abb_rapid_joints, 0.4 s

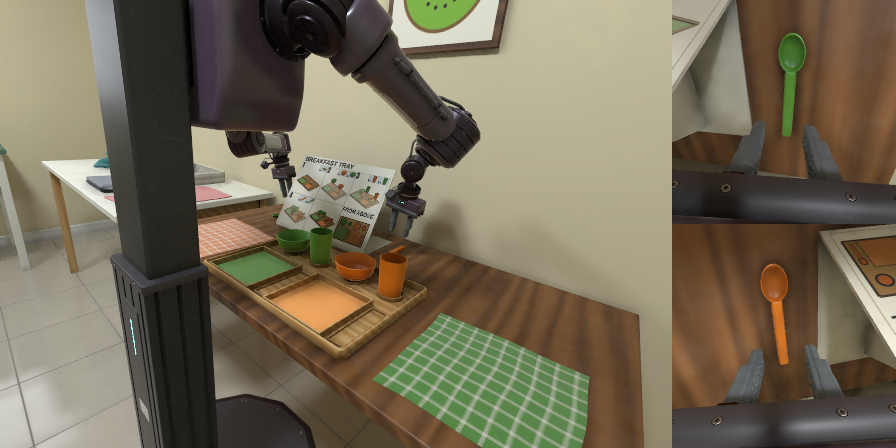R joints 50 26 -60 66 -69 -30 111, 564 -121 88, 13 17 -98, -1 99 17, 40. L joints 36 6 33 55 30 -87 -66, 575 433 89, 12 -18 -98, 9 98 -17, 37. Torso joints 843. Base. Camera -315 -597 415, 73 61 -31, 66 -75 7
T_ROB_R: MoveAbsJ [50.5,26.0,-60.4,66.2,-69.2,-29.8,111.2], vmax, fine, tool0;
T_ROB_R: g_MoveTo 39.6;
T_ROB_L: MoveAbsJ [36.1,6.2,32.9,54.5,30.4,-87.1,-65.5], vmax, fine, tool0;
T_ROB_L: g_MoveTo 36.8;
Set_torso [842.8];
Set_base [0.0,0.0,0.0];

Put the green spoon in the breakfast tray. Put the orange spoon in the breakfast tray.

T_ROB_R: MoveAbsJ [49.1,24.4,-61.9,61.3,-64.2,-28.7,106.6], vmax, fine, tool0;
T_ROB_R: g_MoveTo 33.1;
T_ROB_L: MoveAbsJ [36.9,5.3,36.7,49.9,32.0,-81.3,-67.5], vmax, fine, tool0;
T_ROB_L: g_MoveTo 32.8;
Set_base [-0.1,0.1,0.0];
